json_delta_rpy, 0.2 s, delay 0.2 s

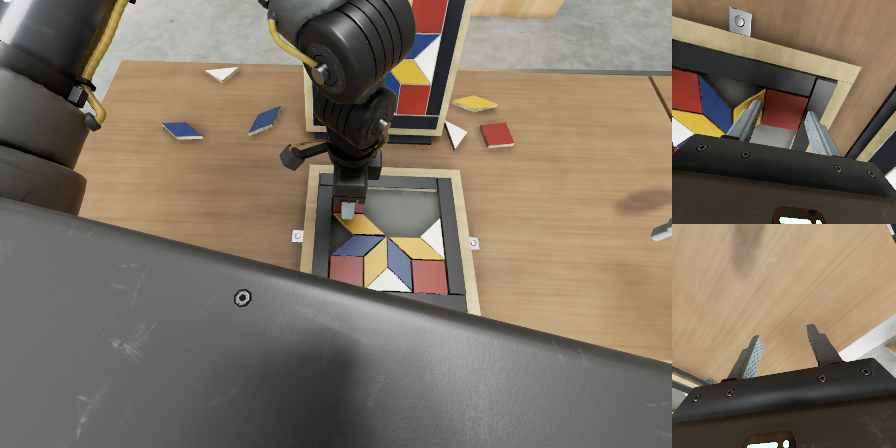R 380 -450 88, 0 1 -100, -39 -92 0, 62. L 370 58 35, 0 0 -100, 98 20 0, 62. Base. Head 14 66. Camera 108 14 507, 39 10 -91, 24 -97 0

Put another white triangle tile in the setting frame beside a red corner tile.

{"left": {"position": {"x": 0.2, "y": -0.4, "z": 6.2}}}
